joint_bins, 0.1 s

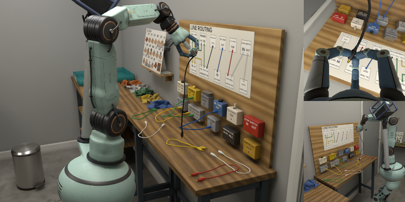R joints -30 -17 99 -36 67 -34, 416 76 473, 60 -22 -77, 35 94 0, 8, tips 0 -16 132, 7 7 130, -7 8 129. Torso joints 280. Base. Camera -280 -1251 714, 32 90 -29, 94 -35 -2

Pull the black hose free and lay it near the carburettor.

128 128 128 128 128 128 0 128 128 128 128 128 128 128 128 128 128 128 128 128
